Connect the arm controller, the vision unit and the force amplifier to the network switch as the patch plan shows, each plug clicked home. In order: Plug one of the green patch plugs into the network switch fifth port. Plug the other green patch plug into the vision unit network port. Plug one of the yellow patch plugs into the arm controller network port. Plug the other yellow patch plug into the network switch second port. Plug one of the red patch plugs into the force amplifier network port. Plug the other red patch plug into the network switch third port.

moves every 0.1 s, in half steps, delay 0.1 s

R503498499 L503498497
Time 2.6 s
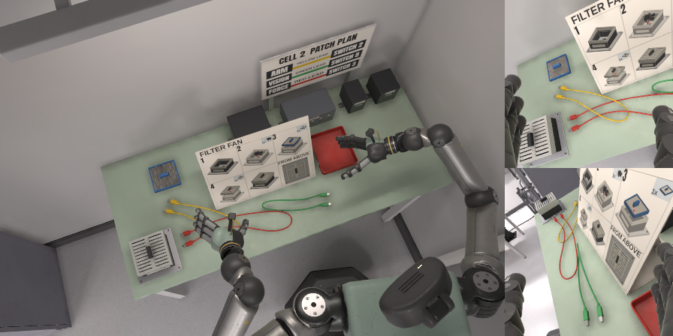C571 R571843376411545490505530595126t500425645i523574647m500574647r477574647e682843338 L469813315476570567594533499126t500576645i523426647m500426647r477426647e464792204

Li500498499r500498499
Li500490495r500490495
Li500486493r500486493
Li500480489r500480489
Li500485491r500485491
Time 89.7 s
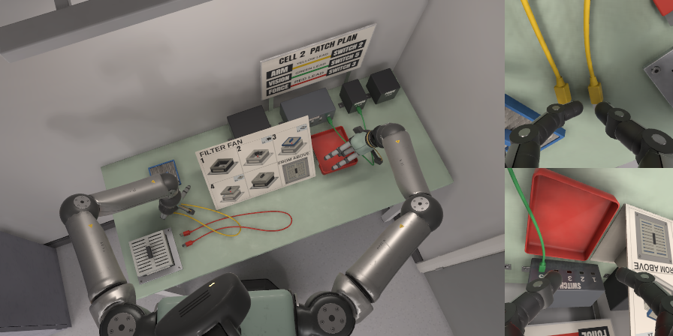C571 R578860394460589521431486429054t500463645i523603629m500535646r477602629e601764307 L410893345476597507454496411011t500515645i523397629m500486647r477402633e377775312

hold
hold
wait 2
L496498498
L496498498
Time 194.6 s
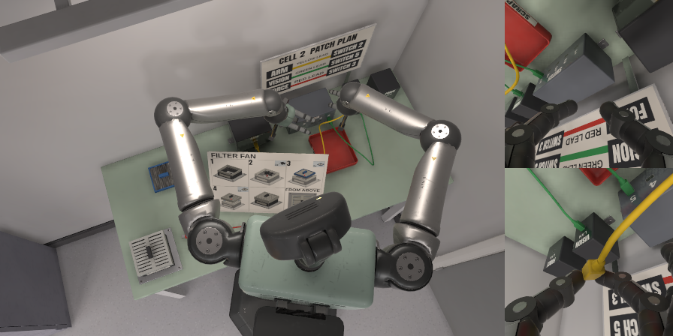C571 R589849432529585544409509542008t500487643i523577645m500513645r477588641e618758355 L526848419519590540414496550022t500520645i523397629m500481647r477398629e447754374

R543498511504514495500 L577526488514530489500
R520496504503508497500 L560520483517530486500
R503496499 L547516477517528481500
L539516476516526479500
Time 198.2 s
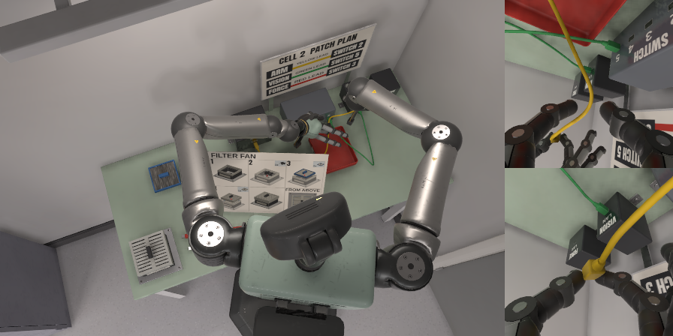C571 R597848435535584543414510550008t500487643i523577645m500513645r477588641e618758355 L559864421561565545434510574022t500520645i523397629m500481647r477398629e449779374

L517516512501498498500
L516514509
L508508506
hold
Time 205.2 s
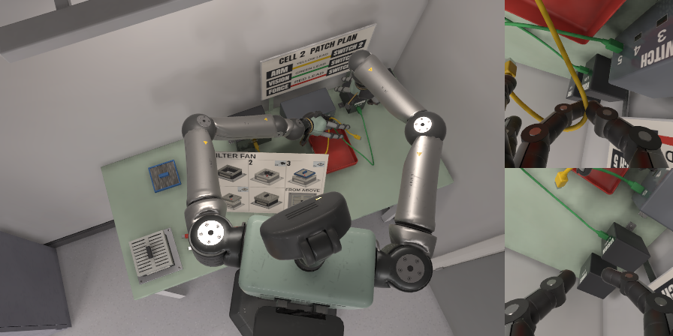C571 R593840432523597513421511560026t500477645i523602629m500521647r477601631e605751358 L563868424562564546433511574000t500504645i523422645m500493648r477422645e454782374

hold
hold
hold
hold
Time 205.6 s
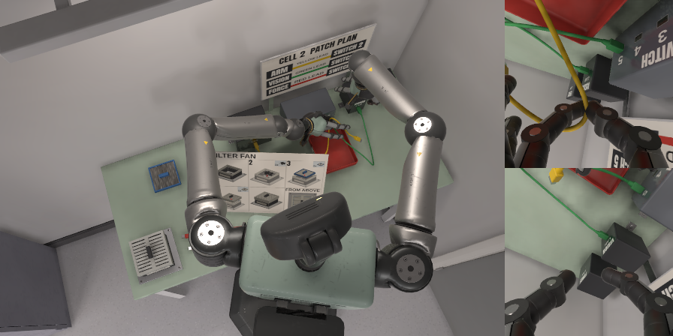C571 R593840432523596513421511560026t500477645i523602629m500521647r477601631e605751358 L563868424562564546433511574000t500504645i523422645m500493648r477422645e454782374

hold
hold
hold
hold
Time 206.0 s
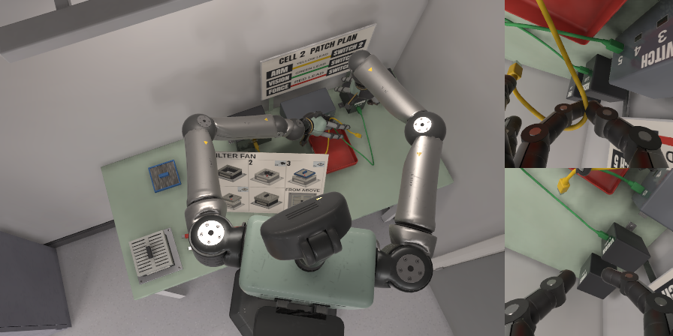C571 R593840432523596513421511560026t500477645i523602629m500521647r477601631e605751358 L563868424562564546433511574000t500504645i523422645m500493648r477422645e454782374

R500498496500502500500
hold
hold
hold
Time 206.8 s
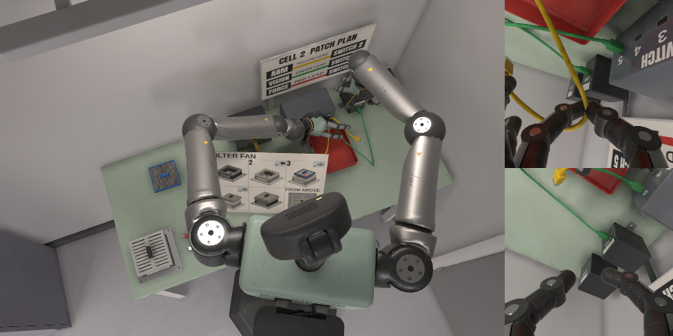C571 R593840432523596513422511561026t500477645i523602629m500521647r477601631e605751358 L563868424562564546433511574000t500504645i523422645m500493648r477422645e454782374

hold
hold
hold
hold
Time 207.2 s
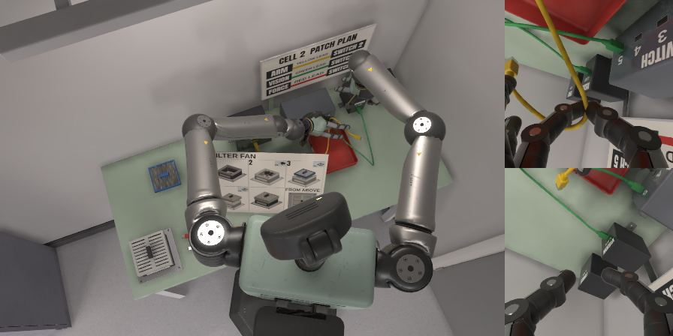C571 R593840432523596513422511561026t500477645i523602629m500521647r477601631e605751358 L563868424562564546433511574000t500504645i523422645m500493648r477422645e454782374

hold
hold
hold
hold
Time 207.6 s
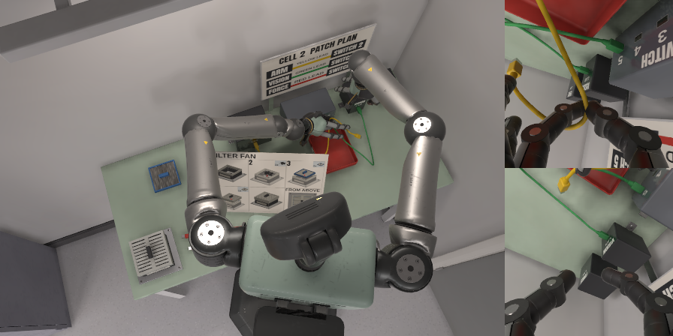C571 R593840432523596513422511561026t500477645i523602629m500521647r477601631e605751358 L563868424562564546433511574000t500504645i523422645m500493648r477422645e454782374

hold
hold
hold
hold
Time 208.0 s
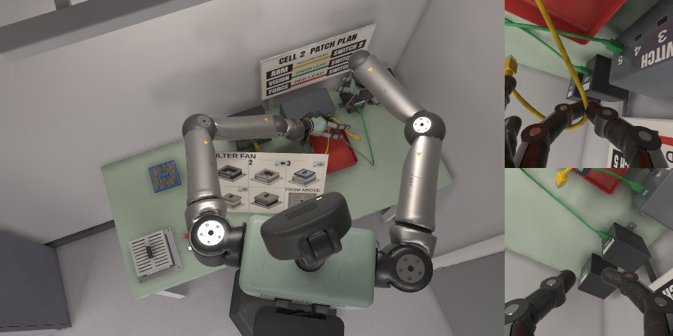C571 R593840432523596513422511561026t500477645i523602629m500521647r477601631e605751358 L563868424562564546433511574000t500504645i523422645m500493648r477422645e454782374

hold
R503514484504512506500e517504497
R506532472507524514500e544506489
R508540466510530517500e557516486
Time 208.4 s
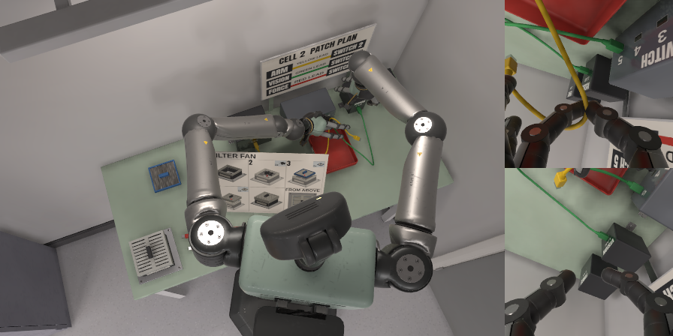C571 R593842430521597513425507566026t500477645i523602629m500521647r477601631e610751357 L563868424562564546433511574000t500504645i523422645m500493648r477422645e454782374

R508542466512532518500
R506540466510532517500
R506536468510532517500
R503534469509530519500
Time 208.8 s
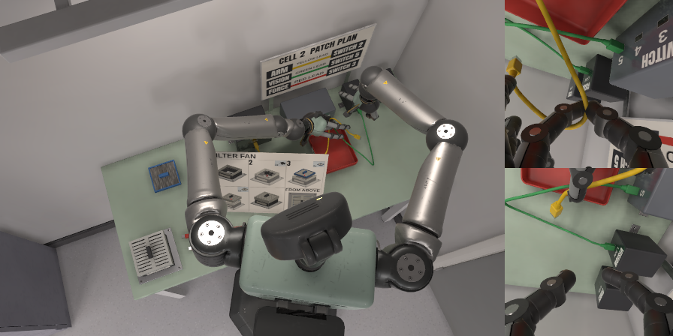C571 R595852424512598517443493582026t500477645i523602629m500521647r477601631e624756352 L564868424562564546433511574000t500504645i523422645m500493648r477422645e454782374

R505528469508530521500
R504522471509528524500
R503518473509526524500
R505516474507526523500
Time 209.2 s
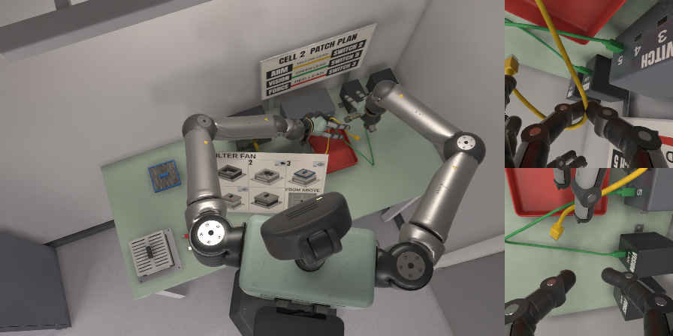C571 R595858418500597522465479591026t500477645i523602629m500521647r477601631e638763345 L563868424562564546433511574000t500504645i523422645m500493648r477422645e454782374

R505514474508526526500
R505514474510526526500
R505514474511526525500
R503516473512524527500
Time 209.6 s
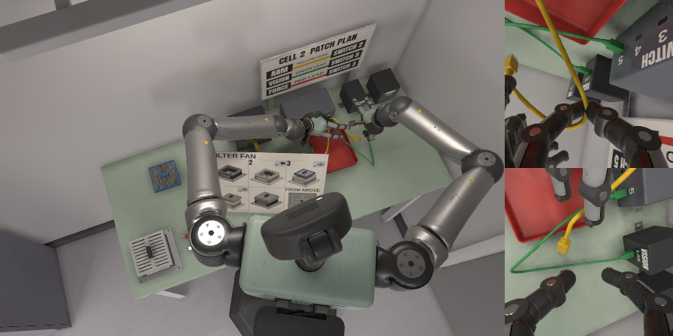C571 R596861413487594530489468594026t500477645i523602629m500521647r477601631e649769334 L564868424562564546433511574000t500504645i523422645m500493648r477422645e454782374

R503520473514520528500
R505524474515516531500
R505528474515512531500
R505528474517510531500
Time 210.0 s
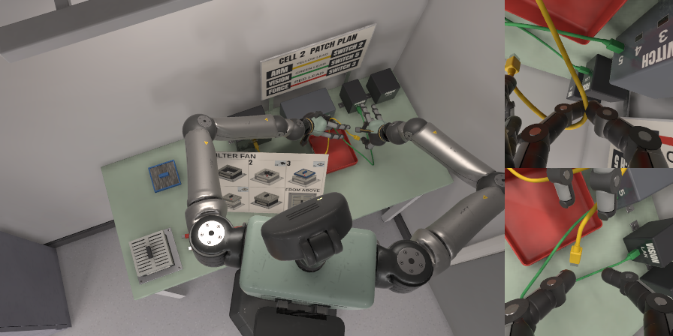C571 R597867408473587542511459591026t500477645i523602629m500521647r477601631e660777319 L564868424562564546433511574000t500504645i523422645m500493648r477422645e454782374

R504526476517508530500
R503514484512506518500
R499504493
hold
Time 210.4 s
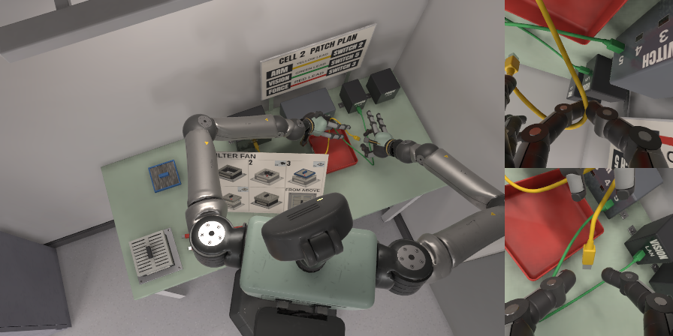C571 R598871404462577552523453585026t500477645i523602629m500521647r477601631e664781310 L564868424561564546433511574000t500504645i523422645m500493648r477422645e454782374

R496500498
hold
hold
hold
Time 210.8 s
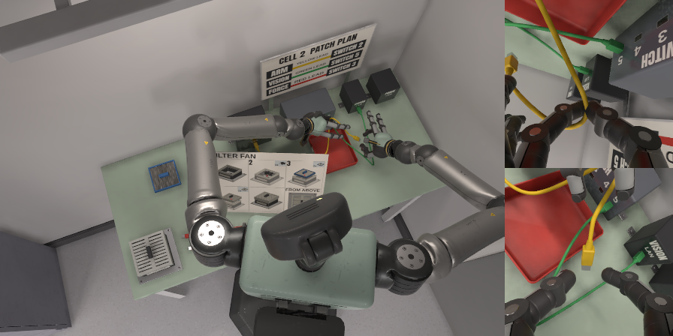C571 R598871404462577552523453586026t500477645i523602629m500521647r477601631e664781310 L564868424562564546433511574000t500504645i523422645m500493648r477422645e454782374

R497498497
hold
hold
hold
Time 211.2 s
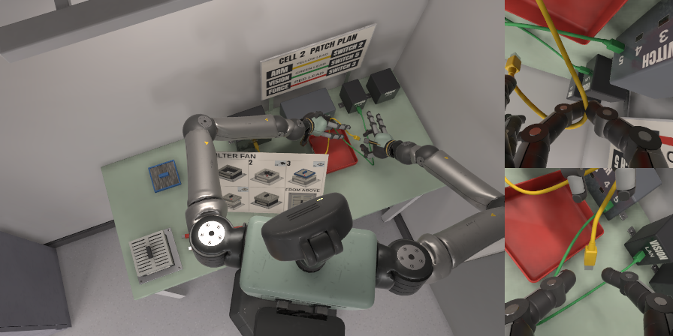C571 R598871404462577552523453586026t500477645i523602629m500521647r477601631e664781310 L564868424562564546433511574000t500504645i523422645m500493648r477422645e454782374

hold
hold
hold
hold
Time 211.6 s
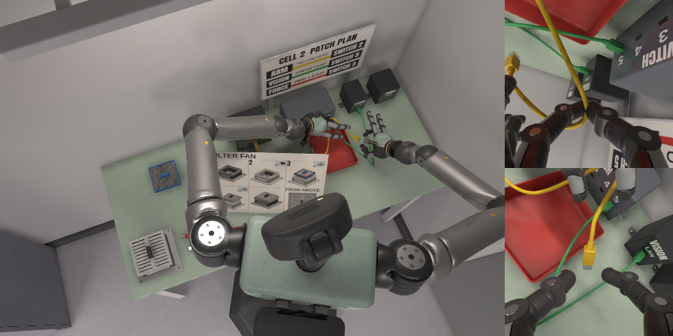C571 R598871404462577552523453586026t500477645i523602629m500521647r477601631e664781310 L564868424562564546433511574000t500504645i523422645m500493648r477422645e454782374

hold
hold
R486506507501498498500t500502500m500499500r500502498
R476514514503496497500t500504499i500499501m500494498r500501499
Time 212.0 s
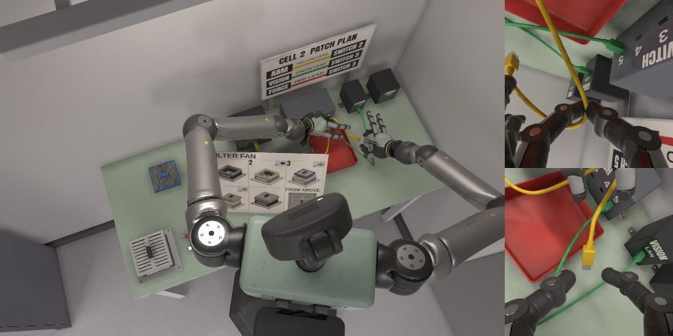C571 R598871404462577552523453586025t500477645i523602629m500521647r477601631e663782311 L564868424562564546433511574000t500504645i523422645m500493648r477422645e454782374

R474518515503496497500t500501500i500501500m500499500r500502498
R477516512t500501500r500503497
R478512510e483506528
R483510510
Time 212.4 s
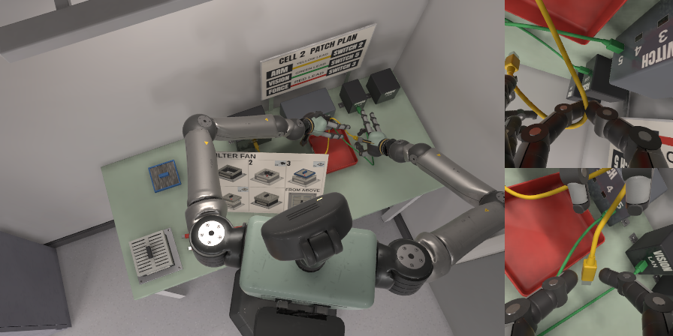C571 R593875408462576552520452585022t500479645i523602629m500519647r477600631e660784316 L564868424561564546433511574000t500504645i523422645m500493648r477422645e454782374

R489506506
hold
hold
Rt500501500m500498500r500502498
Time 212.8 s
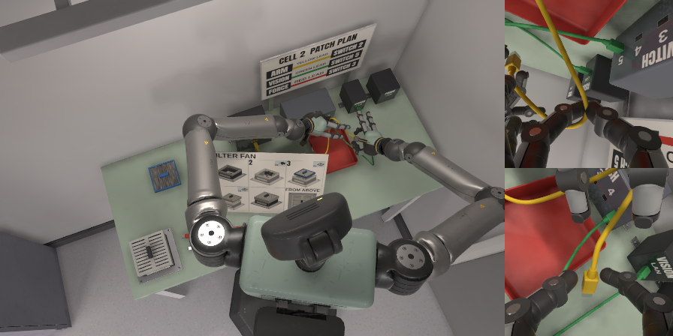C571 R591877409462576552520452585022t500480645i523602630m500519647r477600631e659785318 L564868424562564546433511574000t500504645i523422645m500493648r477422645e454782374

Rt500505500m500495500
Rm500495500
Rt500505500m500494500
Rt500505500m500494500
Rt500501500m500498499
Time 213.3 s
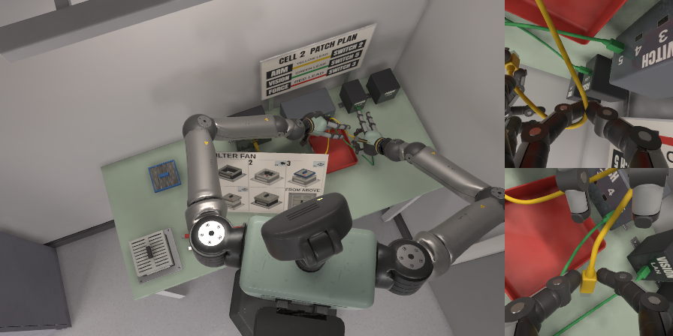C571 R591877409462576552520452585013t500484645i523602630m500514647r477600632e659785318 L564868424562564546433511574000t500504645i523422645m500493648r477422645e454782374

Rt500508497i500499500m500486494r500501499
Rt500516492i500496503m500475486r500498501
Rt500521489i500494505m500468482r500495504
Ri500494504m500470483r500495504
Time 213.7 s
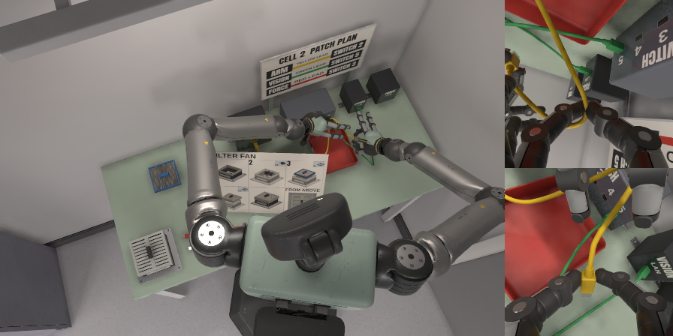C571 R591877409462576552520452585009t500485644i523596635m500512646r477596635e659785318 L564868424562564546433511574000t500504645i523422645m500493648r477422645e454782374

Rt500520490i500496503m500469483r500496503
Ri500497502r500497502
hold
hold
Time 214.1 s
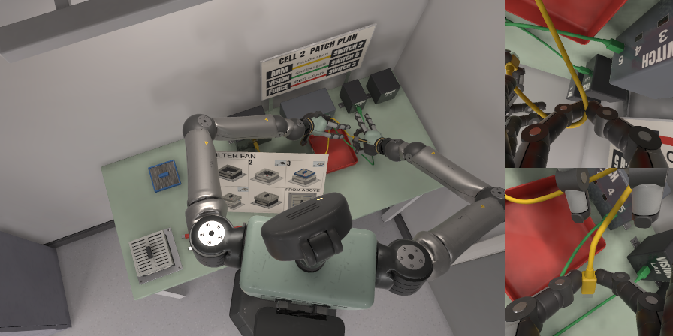C571 R591877409462576552520452585008t500486644i523588640m500512646r477590639e659785318 L564868424562564546433511574000t500504645i523422645m500493648r477422645e454782374

Ri500501499r500497502
hold
R498498499
hold
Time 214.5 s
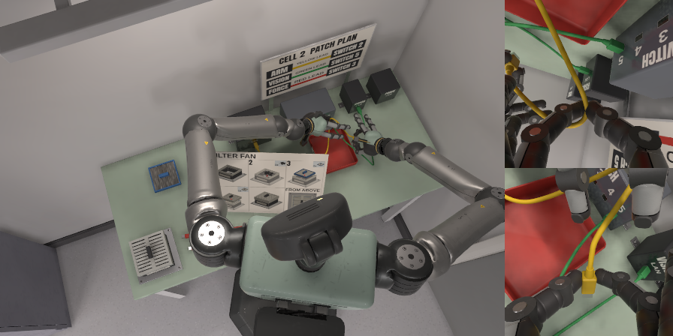C571 R591877409462576552520452585008t500486644i523584643m500512646r477587641e659785318 L564868424562564546433511574000t500504645i523422645m500493648r477422645e454782374

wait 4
Lt500478487i500498500m500536476r500499500
Lt500491494i500490495m500520488r500490495
Lt500509499i500483490m500498497r500486492
Lt500516500i500486492m500488499r500483489
Lt500517500i500487491m500486500r500485489
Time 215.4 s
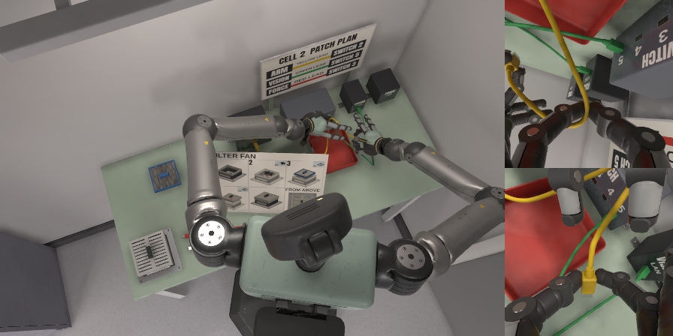C571 R591877409462576552520452585008t500486644i523584643m500512646r477587641e659785318 L564868424562564546433511574001t500511644i523408637m500491645r477409638e454782374

Lt500512501i500490492m500486501r500488491
Lt500505500m500490500r500494495
Lt500501500m500494500r500497498
L490490493
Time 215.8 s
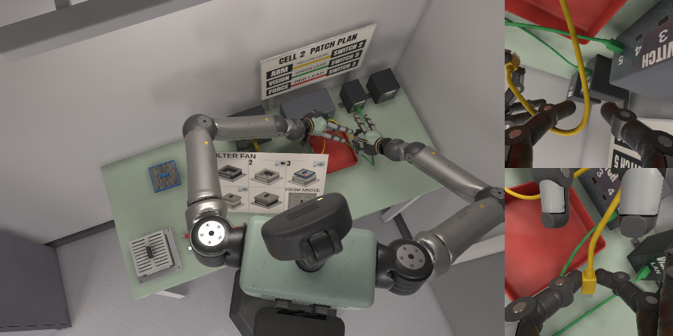C571 R591877409462576552520452585008t500486644i523584643m500512646r477587641e659785318 L564868424562564546433511574026t500521645i523398630m500477646r477398629e454782374

L476474481m500499501
L459462473497496503500t500499500m500501500
L444462473490490507500m500504500
R496494500498494495500 L438470481484486511500m500505500
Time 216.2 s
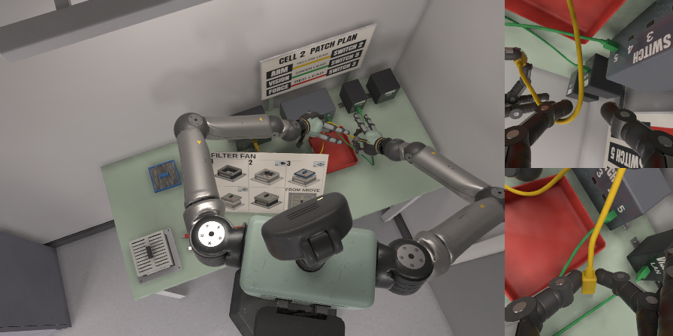C571 R591877409462576552520452585008t500486644i523584643m500512646r477587641e659785318 L556862420558567546430511571027t500521645i523398629m500476647r477397629e446776373

R494486504494482489500 L442484494478480514500
R494482508490472483500 L439490504476476515500t500496499i500501501m500510497r500501501
R496484509489470480500 L430490510478472514500t500499500i500499500m500505498r500501500e491468500
R495482507492470479500 L415482515481470513500t500495498i500501501m500517494r500501501e482466496
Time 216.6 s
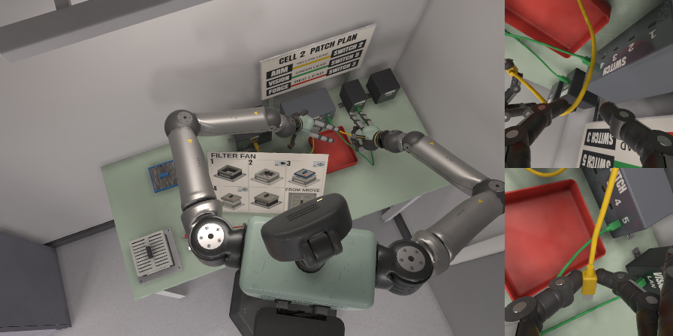C571 R589874411462583541500456590008t500486644i523584643m500512646r477587641e655780325 L542860420543579544418513556024t500519644i523398629m500477647r477398630e442770373

R486474507494468480500 L406474511484470512500t500501501i500500499m500502500r500500499e475464491
R486474507496468479500 L397470509486470511500t500501501e467466490
R486476507496468479500e464470546 L397468509488470512500t500495499i500499499m500507498r500499499e465468489
R486478507498468479500e460468546 L398466507489470510500t500501500m500501500e467470485
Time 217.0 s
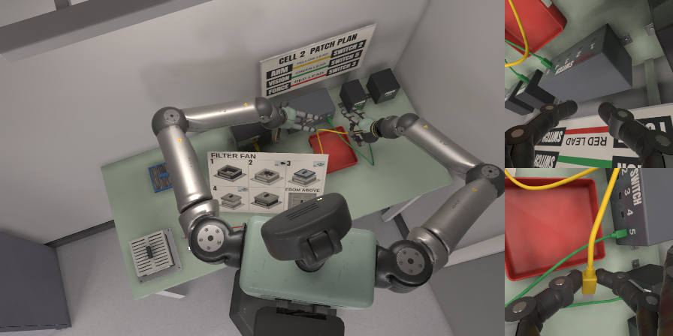C571 R587869412467590529471461588008t500486644i523584643m500512646r477587641e649774334 L520854423526586543407511534019t500518645i523401633m500482646r477401633e434762370

R484478511500468480500e460470541 L400462504492472508500
R483486503498468479500e457478542 L399462497495474507500i500496496r500496496
R480482506500470480500e456476540 L401456491499478506500m500498501
R480484506502470481500e456474535 L402454485503482503500
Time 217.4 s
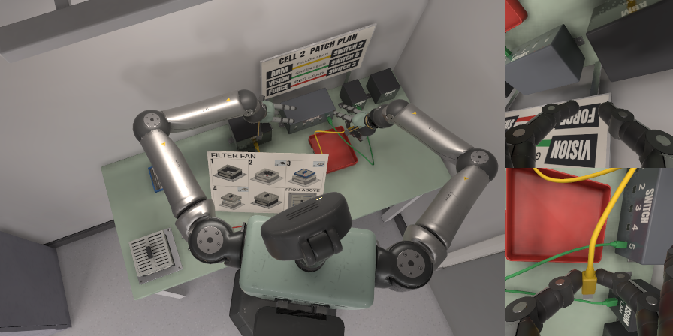C571 R584865415474594522446467578008t500486644i523584643m500512646r477587641e641768342 L498845423513589545401507515019t500519644i523401633m500482646r477401633e423756363

R479488504504468482500 L404452479505484502500i500498498
R475490502505468483500 L409452479505484502500
R474492504505468483500 L415454480505486502500
R474494504505468483500 L427460483505488502500i500495495
